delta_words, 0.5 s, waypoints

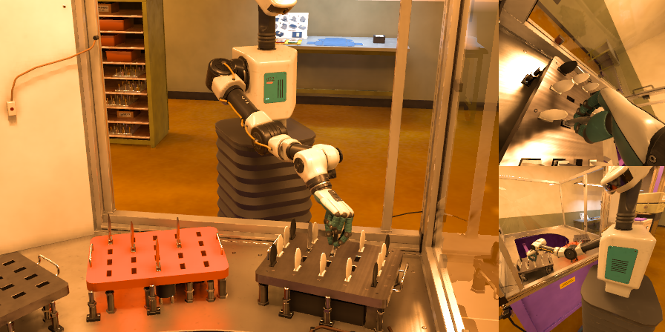R 228 742 1423, -13 96 -26, 79 -6 -61, 3, tips 15 36 124, 24 52 126, 7 54 125, -10 43 56, -22 42 50. Base. Camera 879, 0 35 94, 100 0 0

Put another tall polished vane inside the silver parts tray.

R right 1 up 41 near 1 tipaway 0 open 26t500490500i500515500m500514500r500498505l500498504 B500500500
